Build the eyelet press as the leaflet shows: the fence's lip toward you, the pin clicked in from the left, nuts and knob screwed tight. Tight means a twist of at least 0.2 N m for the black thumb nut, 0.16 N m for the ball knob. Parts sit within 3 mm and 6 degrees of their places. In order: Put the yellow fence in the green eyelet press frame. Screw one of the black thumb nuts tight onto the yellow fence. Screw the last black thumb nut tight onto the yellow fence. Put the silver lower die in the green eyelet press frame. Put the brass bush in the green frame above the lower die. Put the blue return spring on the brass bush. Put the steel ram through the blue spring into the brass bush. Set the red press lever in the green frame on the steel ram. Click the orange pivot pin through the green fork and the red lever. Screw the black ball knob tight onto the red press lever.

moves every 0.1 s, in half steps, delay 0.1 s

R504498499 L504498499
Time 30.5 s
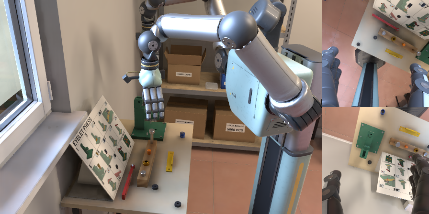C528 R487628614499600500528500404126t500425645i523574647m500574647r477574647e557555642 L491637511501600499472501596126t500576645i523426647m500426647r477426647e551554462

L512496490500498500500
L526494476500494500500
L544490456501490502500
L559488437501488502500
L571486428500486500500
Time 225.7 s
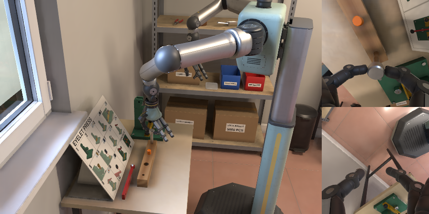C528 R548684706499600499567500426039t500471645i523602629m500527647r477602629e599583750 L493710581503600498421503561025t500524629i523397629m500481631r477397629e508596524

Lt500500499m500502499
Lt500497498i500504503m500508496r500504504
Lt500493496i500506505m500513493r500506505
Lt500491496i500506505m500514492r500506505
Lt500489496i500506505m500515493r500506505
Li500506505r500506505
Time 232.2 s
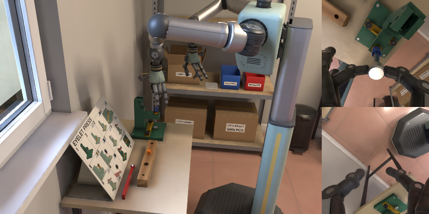C528 R548684706499600499567500426039t500471645i523602629m500527647r477602629e599583750 L497682623502600499462502593021t500522629i523422645m500483630r477422645e501576558

hold
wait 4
L502512499
L502526499
L501536498
L501538498502500499500
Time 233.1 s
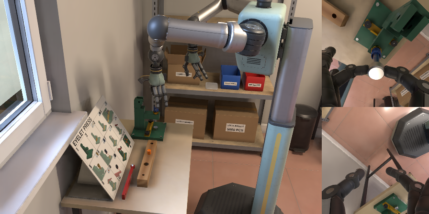C528 R548684706499600499567500426039t500471645i523602629m500527647r477602629e599583750 L497687623502600499462502593021t500522629i523422645m500483630r477422645e501579559

L501540498
L501536498
L504528499
L502518499
L501508498
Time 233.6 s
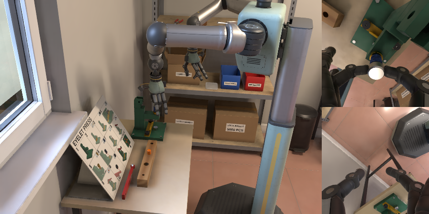C528 R548684706499600499567500426039t500471645i523602629m500527647r477602629e599583750 L498697623503600500462501593021t500522629i523422645m500483630r477422645e500585560

L501500498
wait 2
Lt500495498m500508497
Lt500499500m500501500
Lt500501500m500499500
L501500498
Lt500501499m500500499
Lt500501500m500499500
Lt500505500i500498499m500495499r500498499
Lt500509500i500488494m500490500r500487493
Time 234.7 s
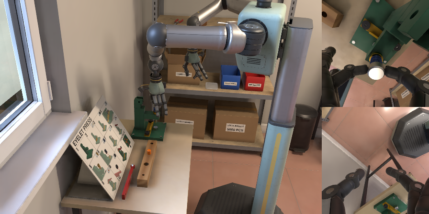C528 R548684706499600499567500426039t500471645i523602629m500527647r477602629e599583750 L498697623502600500462501593026t500524629i523422645m500480631r477422645e500585560

Lt500509500i500483491r500482489
Lt500505500i500486492m500494500r500481488
Lt500501500i500487491m500498500
Lt500499500r500492493
Li500492494
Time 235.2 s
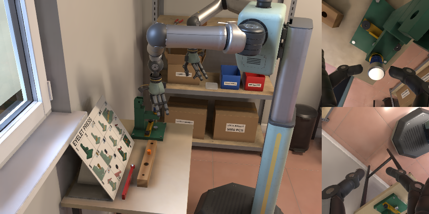C528 R548684706499600499567500426039t500471645i523602629m500527647r477602629e599583750 L498697623502600500462501593042t500532629i523404635m500471630r477401632e500585560

Lt500499500r500497497
hold
Li500497498r500496496
Lr500496496
Li500498498
